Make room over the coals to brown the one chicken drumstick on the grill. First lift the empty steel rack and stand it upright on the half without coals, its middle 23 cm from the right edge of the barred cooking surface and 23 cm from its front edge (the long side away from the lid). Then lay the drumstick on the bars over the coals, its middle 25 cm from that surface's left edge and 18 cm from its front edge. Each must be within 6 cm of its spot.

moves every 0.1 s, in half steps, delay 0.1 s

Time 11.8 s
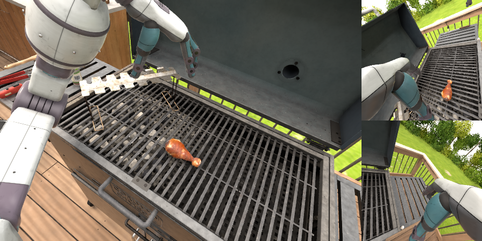C547 R602562241500600500597500523119t521487652i530630654m506630655e572548126 L497564351500600500403500476119t521514652i530370654m506370654e408602350

hold
L496500505498494501500
L492500510493484504500
L487500517489476505500t500498500i500501500m500501500
L484500520487470506500t500494501i500504501m500502500
L482500521488470503500t500498501i500502501m500503500e486488497
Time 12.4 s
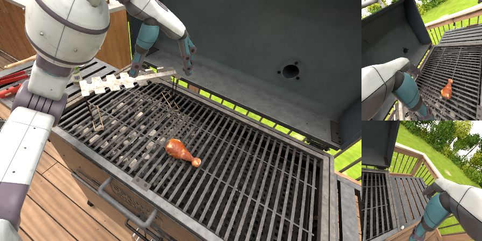C547 R602562241500600500597500523119t521487652i530630654m506630655e572548126 L494564354497600493408495462119t522511652i530372654m506371654e408602350

L485500517490476504500t500501500m500502500e476486496
L487500513490480504500e473482495
L487498513492480503500t500499500i500501500m500501500e478482495
L488496515492480503500t500499500e481484496
L485502514492482503500e478488495
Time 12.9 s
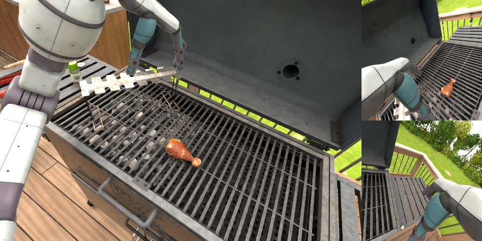C547 R602562241500600500597500523119t521487652i530630654m506630655e572547126 L490564358497599483418488444116t522510653i530374654m506373654e403597349

L485504514491482501500e478488495
L488500515491482501500t500499500i500501500m500501500e478488495
Re499500498 L486500516491480501500t500499501e479486492
L482498516491478501500m500501500e475486494
Re498498501 L478498518489476502500t500498500i500501500m500502500e474484493
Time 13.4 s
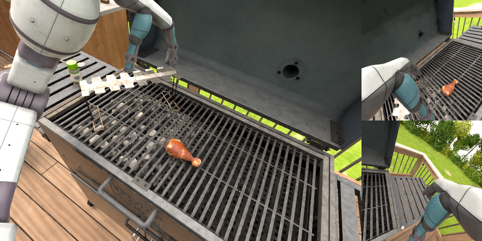C547 R602562241500600500597500523119t521487652i530630654m506630655e572548126 L487564361500597475429482432115t522510653i530375654m506374654e397595347

L476498522487472501500t500498500e471484488
Re501506502 L473502529484468501500i500502500e466486488
L470500531482464497500t500499500m500502500e465486486
L469504529483464499500t500498500e464492485
L467500530483464496500t500497500i500501500m500501500e464490485
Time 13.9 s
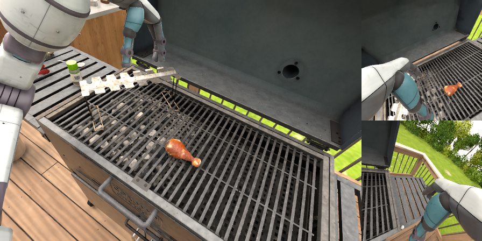C547 R602562241500600500597500523119t521487652i530630654m506630655e572548126 L481564367508592463449472419109t522507653i530377655m506377654e389591344

L467502530483466496500t500493501i500504501m500502500e467494485
L465500531483466496500t500498500i500502500m500503500e470496486
L465502531483466496500t500496500i500503500m500502500e473498487
L464502532484466494500t499500499i500499499m500501500e473502487
L462502533483466492500t499499500i500502500m500504500e473506487
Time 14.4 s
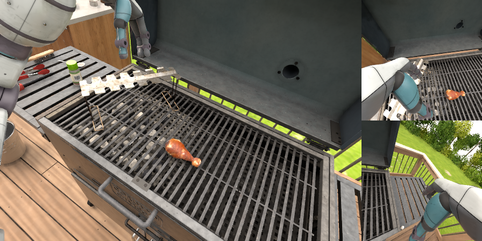C547 R602562241500600500597500523119t521487652i530630654m506630655e572548126 L473564375525585454474460412101t522501653i530381655m506379654e382590341

L461502536483466492500t500497500i500502500m500502500e475504487
L459504540483466492500t500491501i500506501m500503500e474504485
L457504541483468492500t500498500i500502500m500502500
L455504541483468492500t500498500i500501500
L453502542482468490500t500492500i500505500m500504500
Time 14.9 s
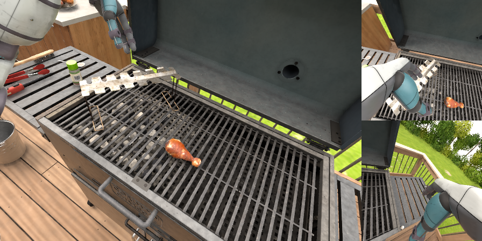C547 R602562241500600500597500523119t521487652i530630654m506630655e572548126 L463564385545575451496447415092t521497653i530385655m506383654e375592338

L450502544482468490500t500499500i500501500m500503500
L444504547481468488500t500499500i500504500m500505500
L444504550479470490500t500497500m500502500
L440504552478472488500t501486500i500508500m500504500e485502491
L439504553477474486500t500500499i500501500m500502500e485498491
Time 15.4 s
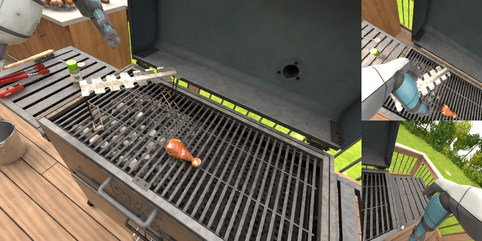C547 R602562241500600500597500523119t521487652i530630654m506630655e572548126 L450564397565560453512432428078t522488654i530391655m506388654e371593335

L432506557474474485500t500501500i500502500m500505500e489494493
L432508562473476487500t499502500i500504500m500505500e495486496
L438520563471482488500t500497500i500504500m500505500e499480498
L446534560470486486500i500504500m500505500e499482498
L459556547467488485500t500496500i500504500m500505500e497498499
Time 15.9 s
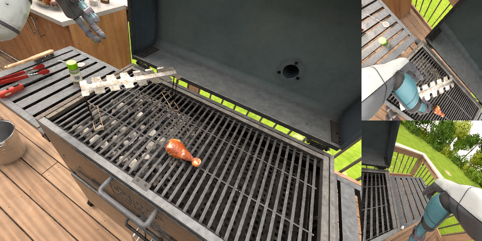C547 R602562241500600500597500523119t521487652i530630654m506630655e572548126 L435567413580539454513414450071t521487653i530396655m506396654e370590334

L473576532465490486500t500496500i500504500m500505500e496516498
L491586513465496489500t500496500i500504500m500505500e494524494
L507588500465498489500t500496500i500505500m500505500e487520491
L519582493463500490500t500497500i500505500m500505500e491516494
L517580489464502492500t500496500i500505500m500505500e500520500
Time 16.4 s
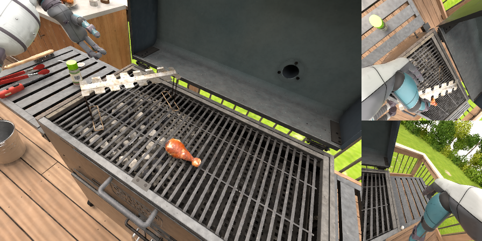C547 R602562242500600500597500523119t521487652i530630654m506630655e572548126 L434587416585513448504402481058t521481653i529403655m506404654e368594333

L515570490468504494500t500496500i500505500m500505500e509520506
L512558493473506495500t500496500e511512507
L508534495485504498500t500498500i500503500m500501500e506502506
Re501506502 L503514498t500493499i500506499m500503499
Lt500499500i501500500m499500500e501500502
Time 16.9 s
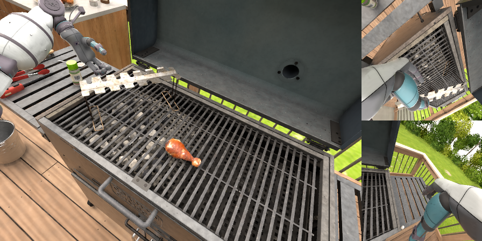C547 R602561242500600500597500523119t521487652i530630654m506630655e572547126 L436598414583499445499400500046t522476653i529410655m506409654e370598334

hold
L500498500500500500500i500497500
L502502499m500499500
L521512489
L548524475
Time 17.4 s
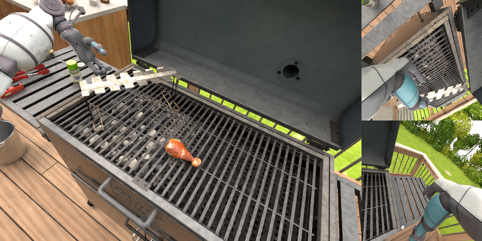C547 R602562241500600500597500523119t521487652i530630654m506630655e572548126 L438599413583500445500400500047t521476653i530408654m505408654e369598334

L571532462
L584530457e479516485
L583520452
L578510451
L563502458
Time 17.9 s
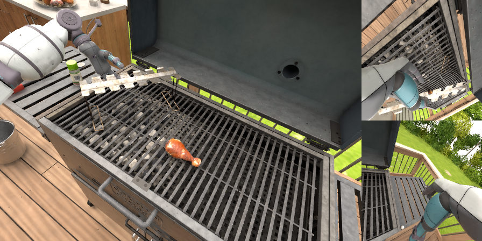C547 R602562242500600500597500523119t521487652i530630654m506630655e572548126 L457605402583500445500400500048t521476653i530408654m505408654e364603330

L549502469
L527500483
hold
hold
Lt500498500i500501500m500501500
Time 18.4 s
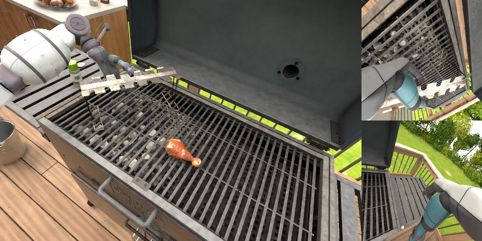C547 R602562241500600500597500523119t521487652i530630654m506630655e572548126 L464605398583500445500400500047t521476653i530408654m505408654e364604329

L500500500t500495500i500505500m500505500
Lt500495500
Lt500495500i500505500m500505500
Lt500496500i500505500m500505500
Lt500496500i500505500m500505500
Lt500496500i500505500m500505500
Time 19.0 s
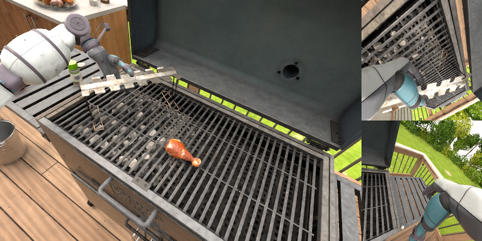C547 R602562241500600500597500523119t521487652i530630654m506630655e572548126 L464605398583500445500400500033t522469653i530416655m505415654e364604329

Lt500496500i500505500m500505500
Lt500496500i500505500m500505500
Lt500496500i500505500m500505500
Lt500495500i500505500m500505500
Lt499495500i500505500m500505500
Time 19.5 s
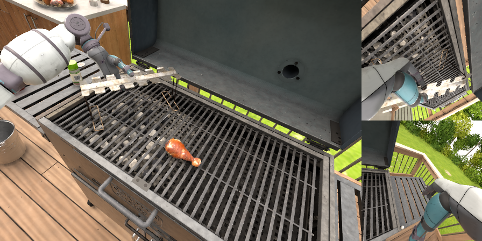C547 R602562241500600500597500523119t521487652i530630654m506630655e572548126 L464605398583500445500400500019t522463653i530424655m506423654e364604329

Lt499495500i500505500m500505500
Lt500495500i500505500m500505500
Lt500495500i500505500m500505500
Lt500495500i500505500m500505500
Lt500500499i500505500m500505500
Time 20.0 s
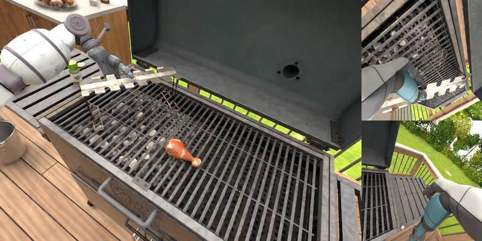C547 R602562241500600500597500523119t521487652i530630654m506630655e572548126 L464605398583500445500400500005t521456654i530431655m506431654e364604329

Lt501493497i500504498m500501499
Lt502481493i500510495m501504497
Lt503470489i499516492m501507495
Lt503470488i499517492m501508496
hold
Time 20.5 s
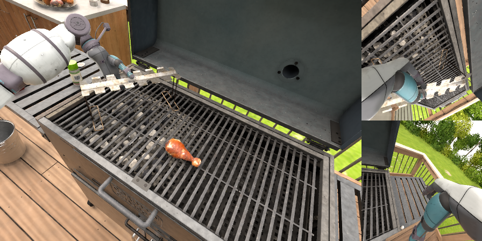C547 R602562241500600500597500523119t521487652i530630654m506630655e572548126 L464605398583500445500400500000t521454653i529433654m506433654e364604329

hold
L500484500
L501466502
L500444500
L501434497e510480512
